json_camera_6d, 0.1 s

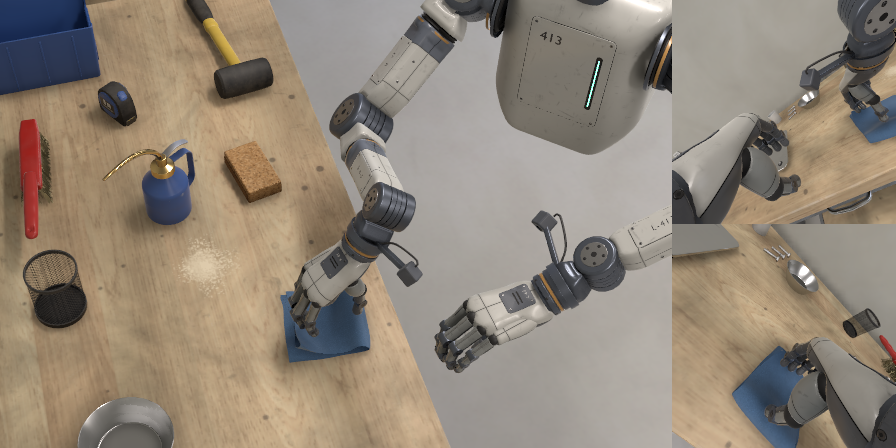R -2 143 1679, 5 61 79, -90 37 -22, 60, tips 15 10 124, 21 84 126, 4 84 125, -13 85 121, -28 87 109. L 174 170 1514, -41 68 61, 85 4 53, 44, tips 15 -17 125, 21 -76 125, 4 -77 126, -13 -77 121, -28 -79 109. Camera 1436, 1 -64 -77
{"right": {"position": [-0.002, 0.143, 1.679], "rotation": [0.428, 0.703, -0.567, -0.902, 0.371, -0.222], "gripper": 0.060, "thumb": [0.015, 0.010, 0.124], "index": [0.021, 0.084, 0.126], "middle": [0.004, 0.084, 0.125], "ring": [-0.013, 0.085, 0.121], "little": [-0.028, 0.087, 0.109]}, "left": {"position": [0.174, 0.170, 1.514], "rotation": [-0.332, -0.730, 0.597, 0.849, 0.044, 0.526], "gripper": 0.044, "thumb": [0.015, -0.017, 0.125], "index": [0.021, -0.076, 0.125], "middle": [0.004, -0.077, 0.126], "ring": [-0.013, -0.077, 0.121], "little": [-0.028, -0.079, 0.109]}}

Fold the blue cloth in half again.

{"right": {"position": [-0.014, 0.164, 1.689], "rotation": [0.429, 0.700, -0.571, -0.902, 0.370, -0.224], "gripper": 0.060, "thumb": [0.015, 0.010, 0.124], "index": [0.021, 0.084, 0.126], "middle": [0.004, 0.084, 0.125], "ring": [-0.013, 0.085, 0.122], "little": [-0.028, 0.087, 0.109]}, "left": {"position": [0.174, 0.170, 1.515], "rotation": [-0.332, -0.731, 0.596, 0.849, 0.044, 0.526], "gripper": 0.044, "thumb": [0.015, -0.017, 0.124], "index": [0.021, -0.076, 0.126], "middle": [0.004, -0.077, 0.126], "ring": [-0.013, -0.077, 0.121], "little": [-0.028, -0.078, 0.110]}}
